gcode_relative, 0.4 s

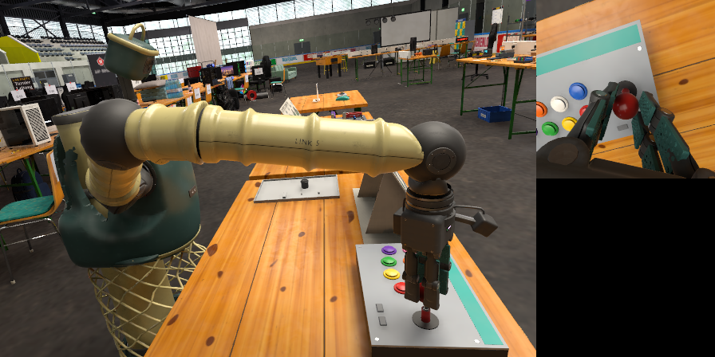R 858 -582 127, 0 0 -100, -54 -84 0, 31. Base. Camera 727 -1064 515, -21 92 -34, 98 17 -13

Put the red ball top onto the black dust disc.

G91 G1 X0.0 Y0.1 Z-8.8 A0.0 B0.0 C0.0 S0.0
